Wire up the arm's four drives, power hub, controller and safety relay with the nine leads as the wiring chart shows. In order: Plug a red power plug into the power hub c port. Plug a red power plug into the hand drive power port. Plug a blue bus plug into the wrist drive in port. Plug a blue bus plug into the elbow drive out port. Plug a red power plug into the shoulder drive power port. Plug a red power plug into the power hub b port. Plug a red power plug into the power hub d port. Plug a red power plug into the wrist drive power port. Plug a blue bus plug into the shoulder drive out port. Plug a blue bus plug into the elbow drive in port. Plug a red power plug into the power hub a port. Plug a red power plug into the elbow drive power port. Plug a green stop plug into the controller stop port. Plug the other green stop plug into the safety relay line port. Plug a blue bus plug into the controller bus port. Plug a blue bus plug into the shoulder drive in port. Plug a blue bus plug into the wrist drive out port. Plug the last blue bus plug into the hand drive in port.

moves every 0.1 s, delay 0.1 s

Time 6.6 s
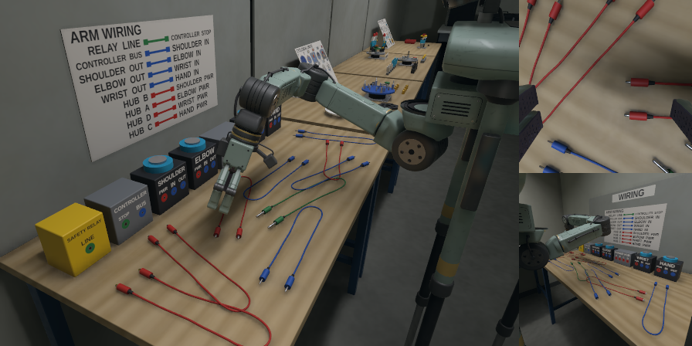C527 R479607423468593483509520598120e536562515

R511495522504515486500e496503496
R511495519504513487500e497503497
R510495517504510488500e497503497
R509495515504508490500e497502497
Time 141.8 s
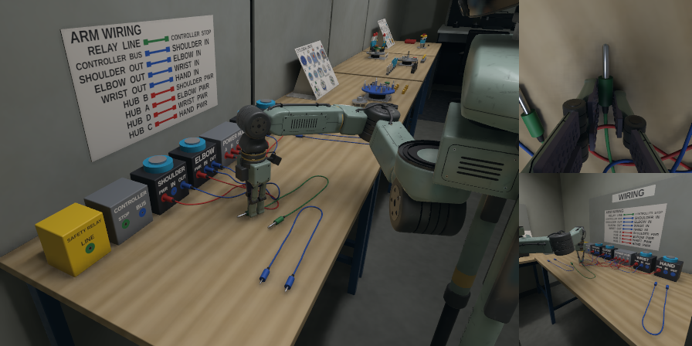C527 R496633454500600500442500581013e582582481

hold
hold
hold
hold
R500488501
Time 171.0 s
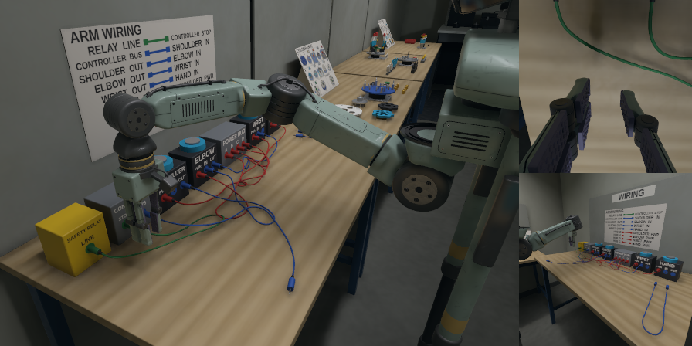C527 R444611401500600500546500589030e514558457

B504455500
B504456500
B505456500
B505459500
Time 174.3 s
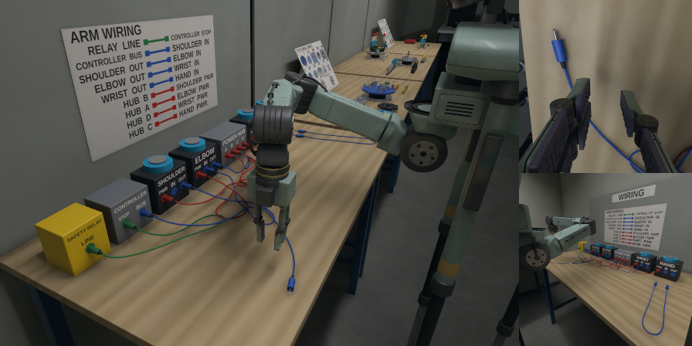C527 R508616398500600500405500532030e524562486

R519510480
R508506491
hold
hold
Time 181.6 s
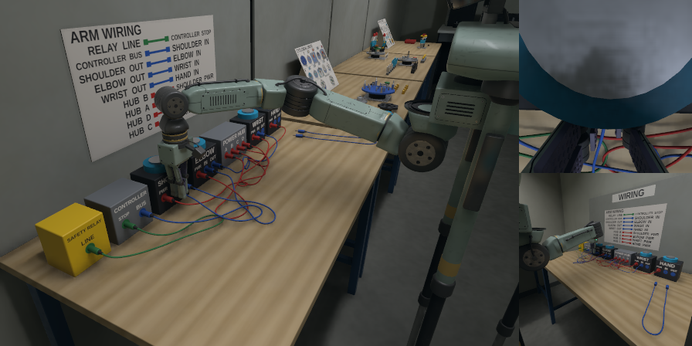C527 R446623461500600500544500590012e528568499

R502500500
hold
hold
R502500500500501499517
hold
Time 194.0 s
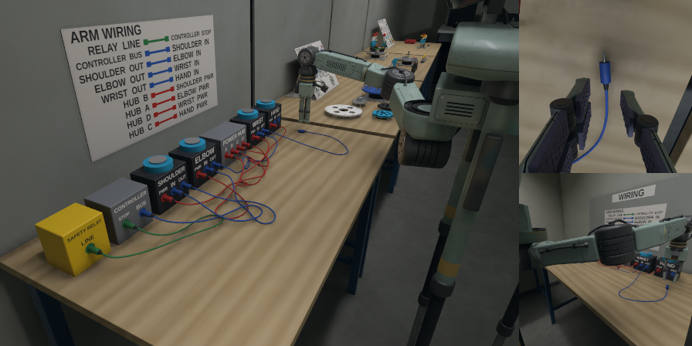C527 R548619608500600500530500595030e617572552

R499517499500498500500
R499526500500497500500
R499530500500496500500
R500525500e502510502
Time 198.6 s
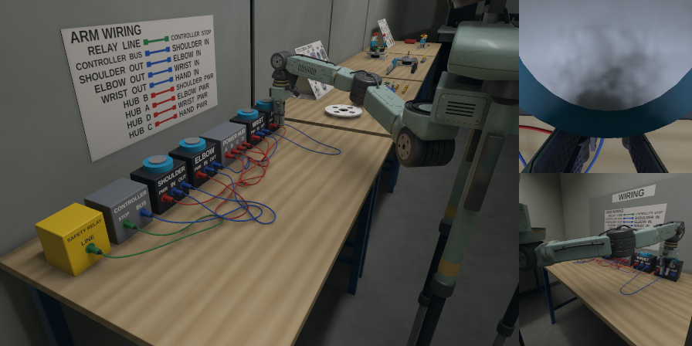C527 R522623608501600499544501590012e590575551

R500500501501501501500
R501499501
hold
hold
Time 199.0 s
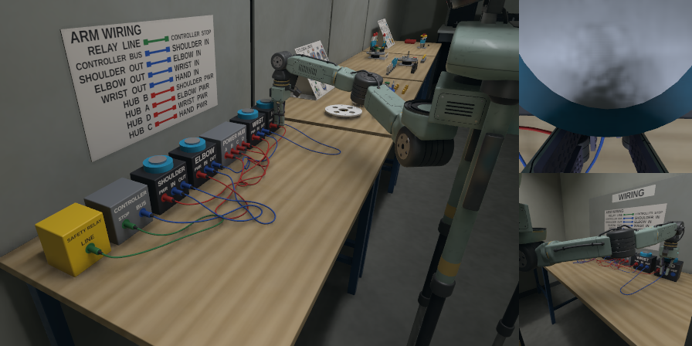C527 R522623608500600499545500589012e591575551

R500499501501500500518
hold
hold
hold
hold
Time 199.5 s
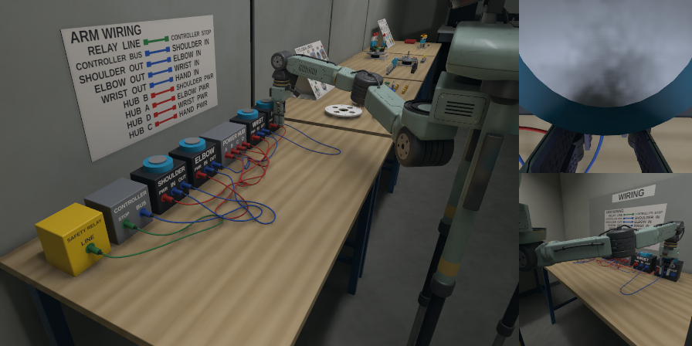C527 R522623608500600500545500589025e591575551

hold
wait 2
R506492497
R514483492e520487500
R525473481e538481500
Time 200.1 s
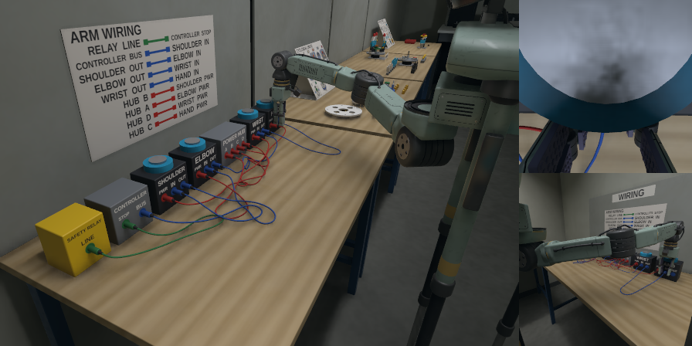C527 R523622607500600500545500589030e592574551

R533469468e550481499
R537470456e558482495
R538473448e559483491
R533479445e551486489
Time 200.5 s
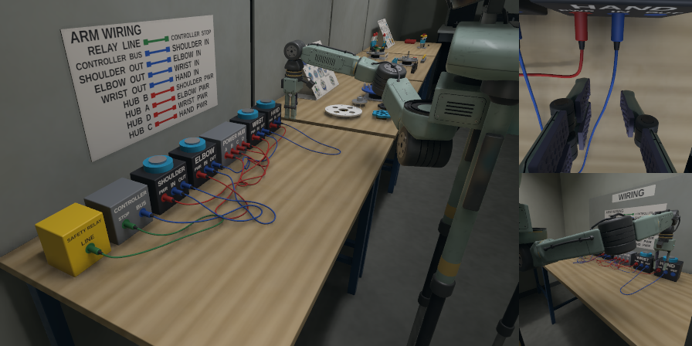C527 R535610595500600501545499589030e612566551

R529483446e543488488
R523487458e530492490
R516491472e519495493
R508496486e510498496
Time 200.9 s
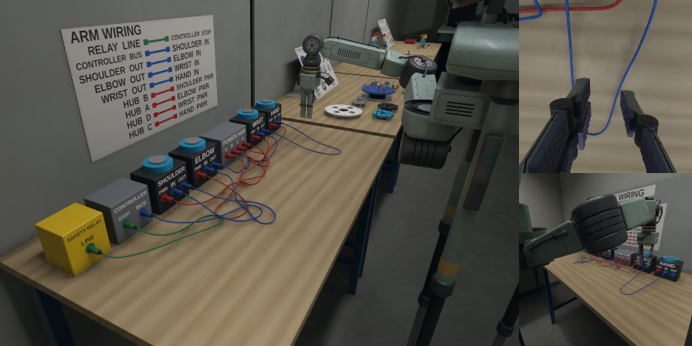C527 R547603575500600502545498589030e631561546

hold
R500500499
hold
hold
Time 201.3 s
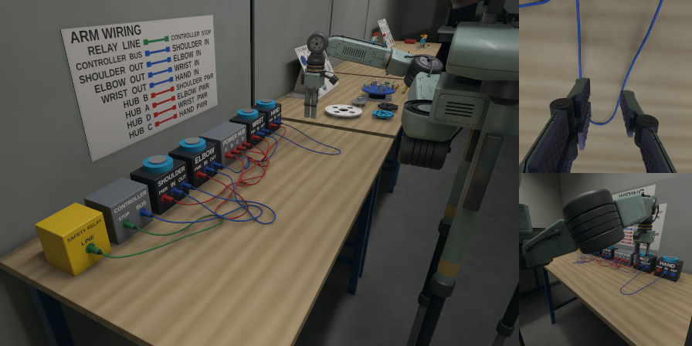C527 R549602571500600501545499589030e633561545

hold
hold
hold
hold
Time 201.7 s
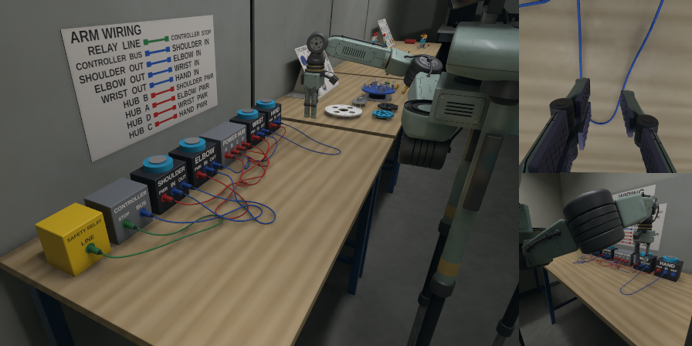C527 R549602571500600500545500589030e633561545

hold
hold
hold
hold
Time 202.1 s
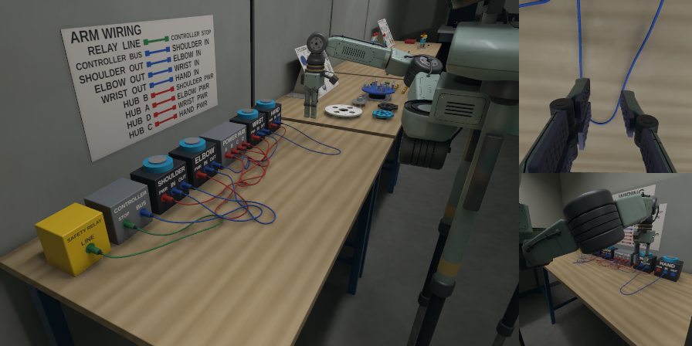C527 R549602571500600500545500589030e633561545

done
